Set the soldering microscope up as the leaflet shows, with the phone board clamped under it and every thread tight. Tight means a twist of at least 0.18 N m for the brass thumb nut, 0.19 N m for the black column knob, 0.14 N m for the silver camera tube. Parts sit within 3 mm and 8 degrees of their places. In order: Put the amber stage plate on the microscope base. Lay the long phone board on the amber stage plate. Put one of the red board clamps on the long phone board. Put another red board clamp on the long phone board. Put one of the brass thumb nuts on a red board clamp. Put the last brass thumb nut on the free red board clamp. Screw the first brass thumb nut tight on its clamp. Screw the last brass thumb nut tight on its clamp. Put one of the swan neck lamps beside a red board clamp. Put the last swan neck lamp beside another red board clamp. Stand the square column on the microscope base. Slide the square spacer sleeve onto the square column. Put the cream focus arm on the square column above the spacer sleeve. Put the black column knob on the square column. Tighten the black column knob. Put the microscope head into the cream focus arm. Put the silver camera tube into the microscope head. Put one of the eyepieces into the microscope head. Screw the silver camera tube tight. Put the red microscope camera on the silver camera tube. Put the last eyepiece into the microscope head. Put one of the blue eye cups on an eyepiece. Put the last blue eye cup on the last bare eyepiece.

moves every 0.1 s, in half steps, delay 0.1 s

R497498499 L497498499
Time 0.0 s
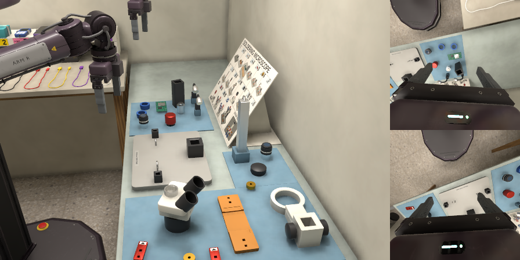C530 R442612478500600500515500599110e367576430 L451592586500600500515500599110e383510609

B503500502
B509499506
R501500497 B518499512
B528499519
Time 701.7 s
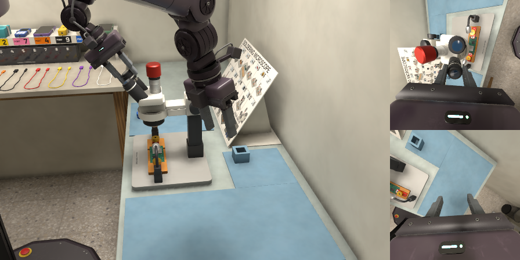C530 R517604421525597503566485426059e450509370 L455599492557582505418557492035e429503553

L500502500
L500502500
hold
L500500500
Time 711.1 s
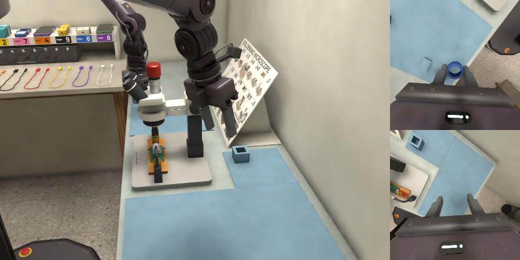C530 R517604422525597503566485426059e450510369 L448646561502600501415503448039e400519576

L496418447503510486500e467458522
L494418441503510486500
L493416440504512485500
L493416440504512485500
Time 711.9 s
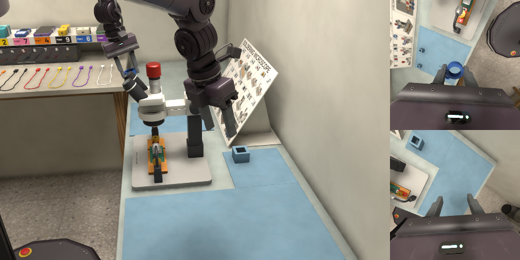C530 R517604422525597503566485426059e450509370 L446609535527596504410526464039e384507583

L497436427506512484500
L498448415508514483500e561490483
L500456411509516482500
L500460411508516480500
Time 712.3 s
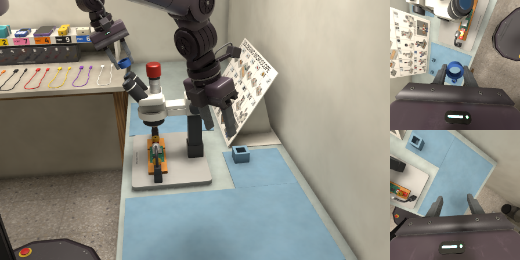C530 R517604421525597503566485426059e450509370 L447596515542591506412542477039e394505580

L496460408508516480500
L495458410509516482500e633496415
L498464417509512484500
L501472427507508486500e613478385
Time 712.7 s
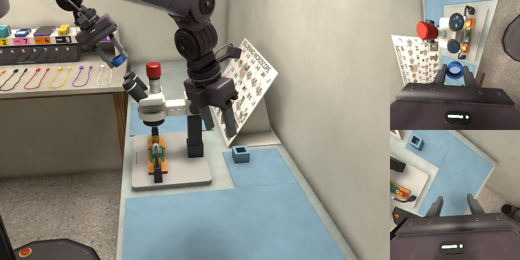C530 R517604421525597503566485426059e450510369 L446588496554584505417555490039e420505563

L504482430505506489500e596450373
L504498430e574448373
L507508435e547464394
L511514445e527476422
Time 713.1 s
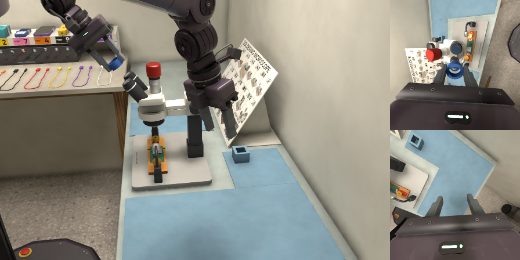C530 R517604421526597504566485426059e450510370 L448587483557582506419558492039e437495535

L512518461e515482447
L513518479e507480467
L511516491e502482482
L507512496e501486490
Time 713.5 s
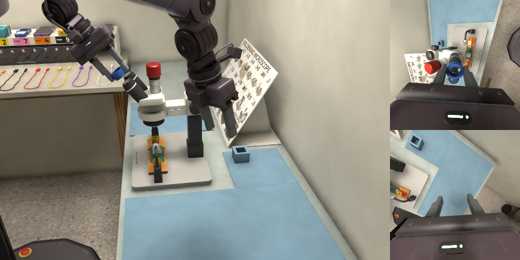C530 R517604421525597503566485426059e450509370 L452592477557582506419558492039e440491525

L502506499
hold
hold
hold
hold
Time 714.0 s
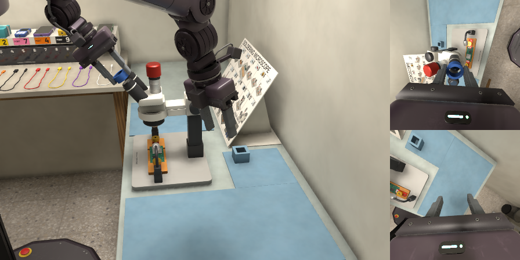C530 R517604421525597503566485426059e450509370 L452593477557582506418557492039e440490524

hold
hold
hold
L497500502
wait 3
L497500502
L499500503
L499502503
L499504503
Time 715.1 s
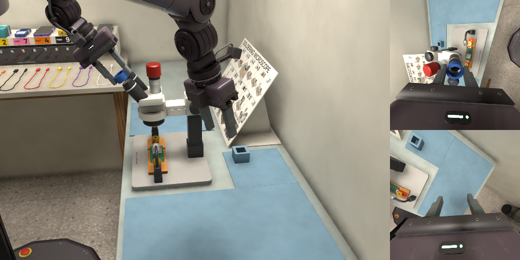C530 R517604421525597503566485426059e450509370 L453593477557582506418557492039e440490525

L501504502
L501502502
L501502502
L501502502
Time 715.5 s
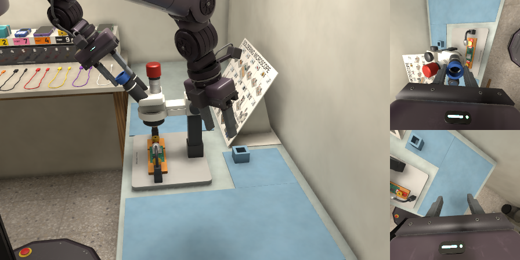C530 R517604421525597503566485426059e450509370 L454594478557582506418557492039e440491525

L498502501
L498502501
L498502501
L498502501
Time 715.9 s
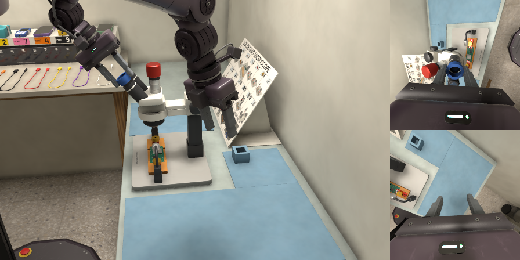C530 R517604421525597503566485426059e450509370 L454595478557582506418557492039e440491526

hold
L500500500
L501502502
hold
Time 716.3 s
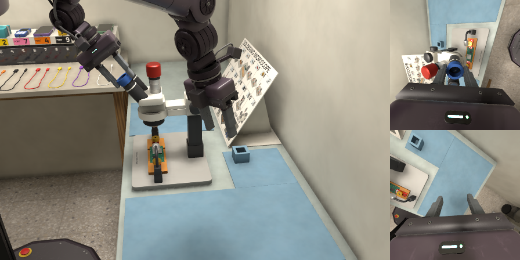C530 R517604421525597503566485426059e450509370 L455596478557582506418557492039e440492526

L499502503
hold
L498502501
L498502501
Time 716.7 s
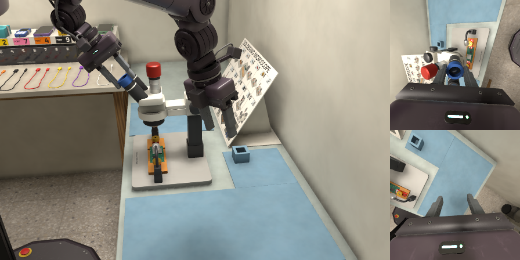C530 R517604421525597503566485426059e450509370 L455596478557582506418557492039e440492526

L498502501
L500502500
L501504502
hold
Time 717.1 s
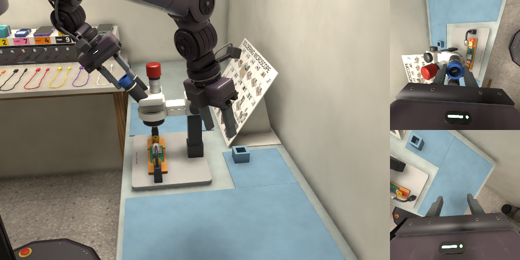C530 R517604421526597504566485426059e450509370 L455596478557582506419558492039e440492526

L498500501500500500500
hold
L498500501
hold
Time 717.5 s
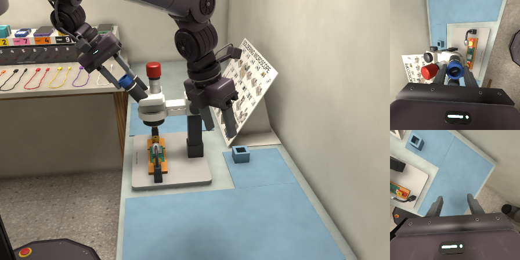C530 R517604421525597503566485426059e450509370 L455596478557582506419558492039e440492525

hold
hold
L498500501498500501514
hold
hold
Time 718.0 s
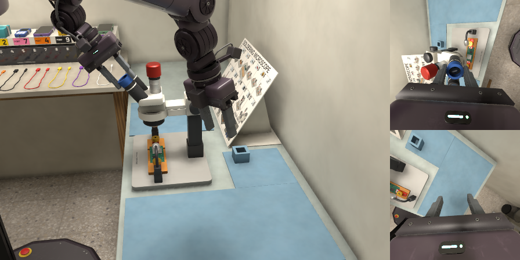C530 R517604421526597503566485426059e450509370 L455596478557582506418557492039e440492526

hold
hold
L497500502
hold
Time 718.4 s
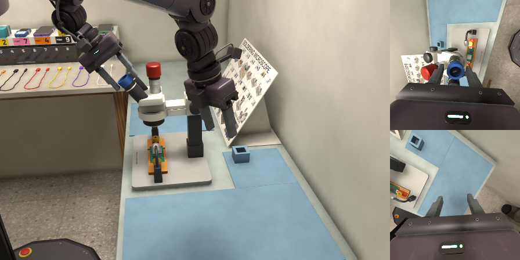C530 R517604421525597503566485426059e450509370 L455596478557582505418557492053e440492526

hold
hold
hold
L492492498500500500503
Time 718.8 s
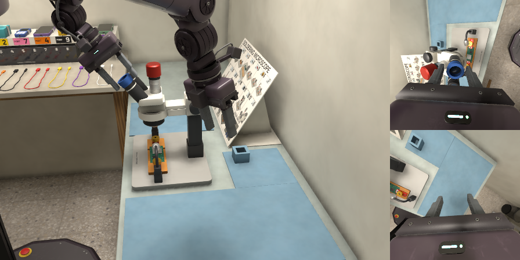C530 R517604421526597503566485426059e450509370 L455596478557582505418557492053e440492526

L486482500
L477470498
L469462501e498468482
L467462512502500499500
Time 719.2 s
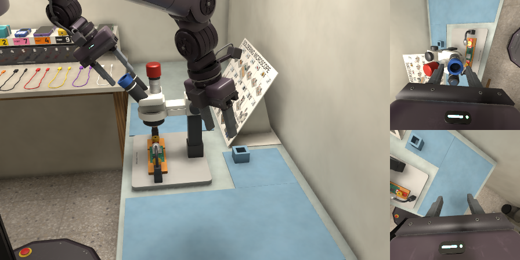C530 R517604421525597503566485426059e450509370 L451590478557582505418557492056e439488524

L471466529
L477480559
L484494588
L485506599498498501500
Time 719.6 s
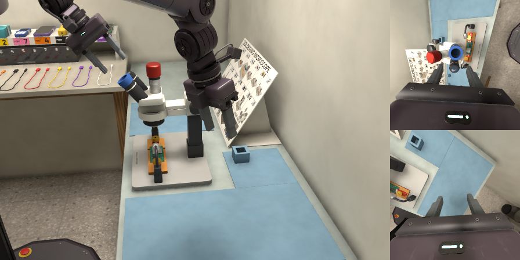C530 R517604421525597504566485426059e450509370 L446586490557582506418557492056e435483536

L486516598496496505500
L491528595495492511500e388500645
L498536590493488514500
L501538584491488516500e372538610
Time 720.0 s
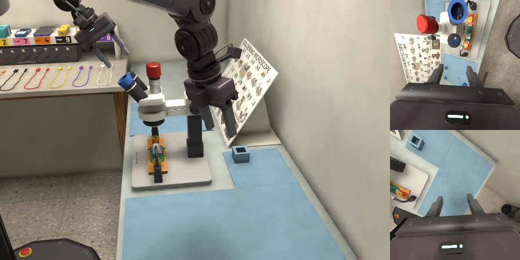C530 R517604422526597503566485426059e450509370 L445593514549587506415549483056e412483567

L503538580491488516500e374560589
L502540585494488516500e382566565
L500540589492486517500e396564543
L498542590492486517500e422550523
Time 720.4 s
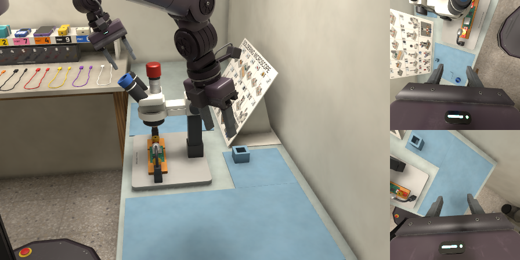C530 R517604422526597503566485426059e450509370 L446601530539592505412538473056e385497582

Re502500506 L499544588492486517500e448540513
L500542587494486516500e473526506
L500546587494486516500e491520501
Re503498508 L501552581494486516500
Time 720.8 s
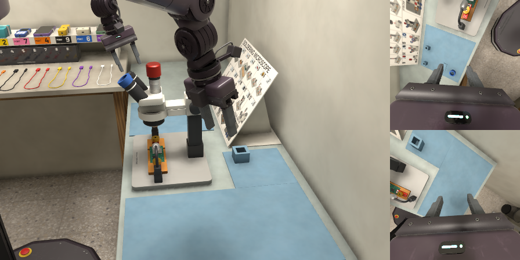C530 R517604422525597503566485426059e450510369 L446612550526597503411525462056e376504584

L503560573497486517500e537512494
Re501498509 L505568569498486516500
L501572569497486517500e544534487
L508564569497488514500
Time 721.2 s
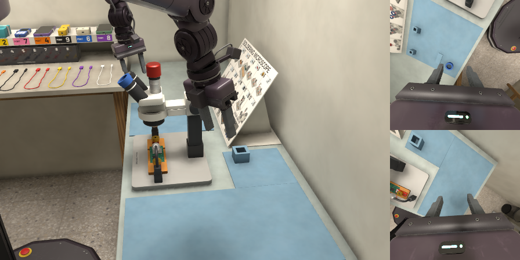C530 R517604422525597503566485426059e450509370 L448629569511599502414510450056e385507583

L500570568496486515500
L509564564497486514500
L504566560497488514500
L504564538498492508500
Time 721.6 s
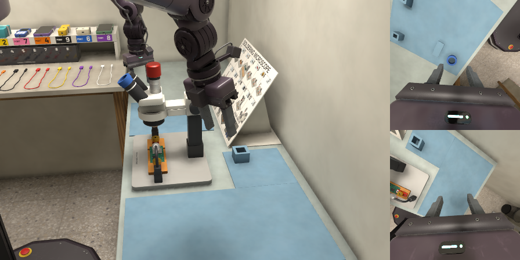C530 R517604422526597503566485426059e450510369 L449643582501600499418500443056e398516577

L499562517
L498554504e525548466
L498542497
L497530495
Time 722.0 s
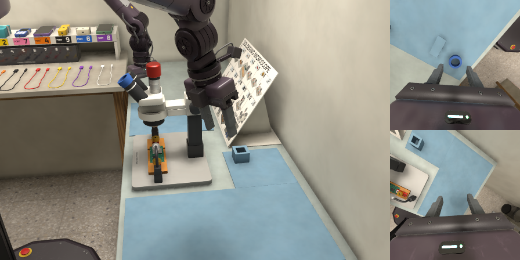C530 R517604421525597503566485426059e450508370 L449656584499600499419499442056e404526571

L499516498
L502504499
hold
hold
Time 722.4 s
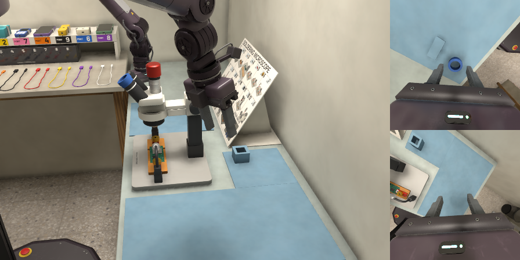C530 R517604422525597503566485426059e450508370 L450658584500600499419500442056e405528569

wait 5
L499496496
hold
hold
hold
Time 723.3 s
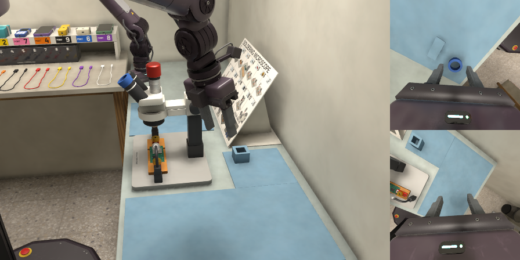C530 R517604422526597503566485426059e450508370 L450658584500600499419500442056e405528569

L497502499500500500503
L497510499
L496518498
L497522499502500499497
L496524498
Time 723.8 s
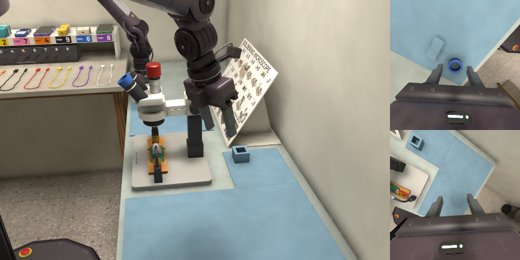C530 R517604422526597503566485426059e450508370 L450661584500600499419499442059e406532567

L496522498
L496518498
L497510499
hold
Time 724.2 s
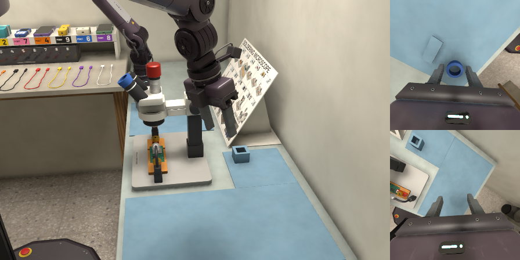C530 R517604422525597503566485426059e450508370 L449667584500600500419500442054e407536564

L499498498
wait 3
L498498497500500500496
hold
L499496498500500500468
hold
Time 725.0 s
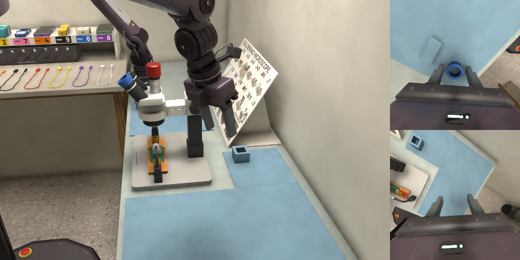C530 R517604422525597503566485426059e450508370 L449667584500600500419500442054e407536564

hold
hold
hold
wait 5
L496486498
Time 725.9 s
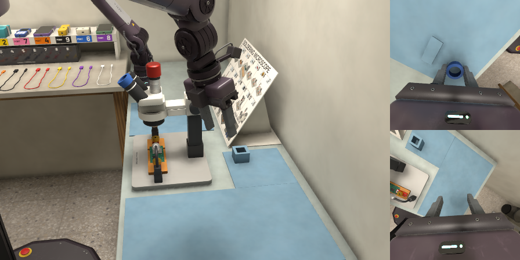C530 R517604422525597503566485426059e450508370 L450667584500600500419500442039e407536564

L496472498
L497454499
L498442497
L498434494
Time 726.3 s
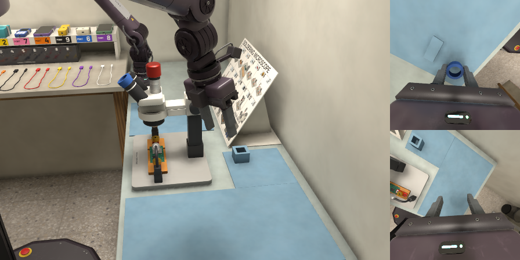C530 R517604422525597503566485426059e450508370 L449658584500600500419500442039e404528570

L497428485
L497426466501504494500
L494426448504510488500
L492426438506512487500
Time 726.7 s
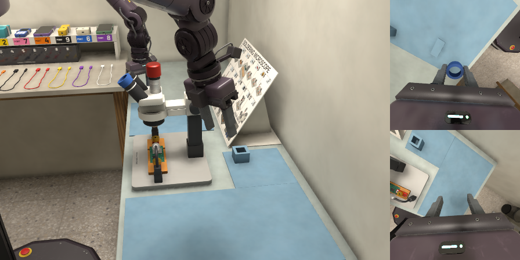C530 R517604422525597503566485426059e450508370 L449642577505600501417505445039e395516578

L493426432504512488500
L495426431503512486500
L495428431503512486500
L493430432503512486500
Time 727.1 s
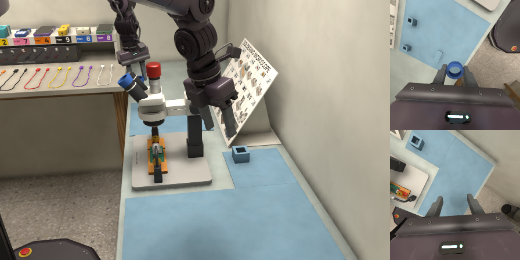C530 R517604422525597503566485426059e450508370 L448626562516599503413516453039e383509583

L493430435503512486500
L494428434504512485500
L495430431506512487500
L496434426506512487500
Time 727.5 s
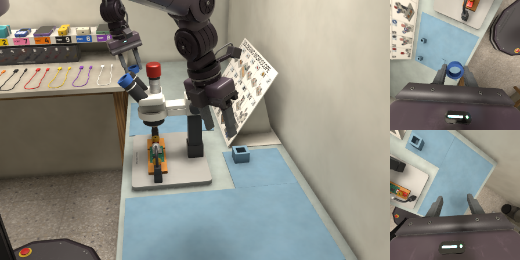C530 R517604422525597503566485426059e450508370 L447610548527596505411527462039e375506584

L497440420506514487500
L499452416506514484500e533492495
L499464412506514484500
L500464411509514484500
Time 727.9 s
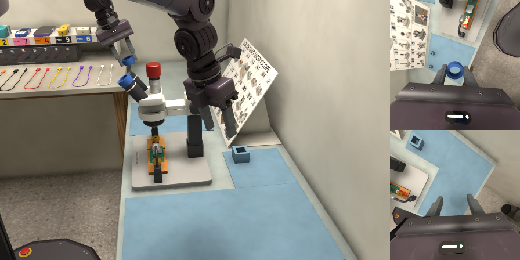C530 R517604422525597503566485426059e450509370 L447599530539592505412539473039e380505584

L498462407509514484500
L498464407508514483500
L496466408508514483500
L497470413507512486500
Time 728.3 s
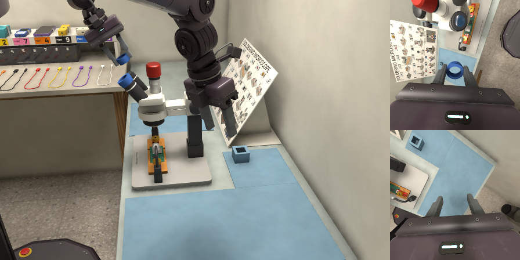C530 R517604422526597503566485426059e450509370 L447592512550587506415550484039e403504576

L501476420506510487500
L508494437504506492500e596490414
Re502504506 L514510457e565478432
L514516471e539482454
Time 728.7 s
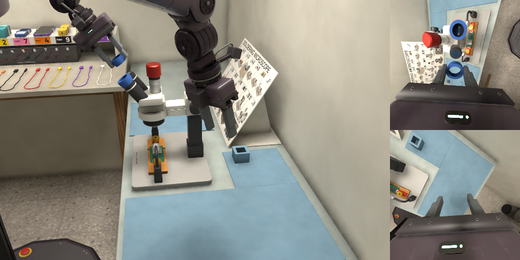C530 R517604421525597503566485426059e450508370 L449589496557582506418557492039e425502557

L509516482
L504510488
L500506493
L499502496
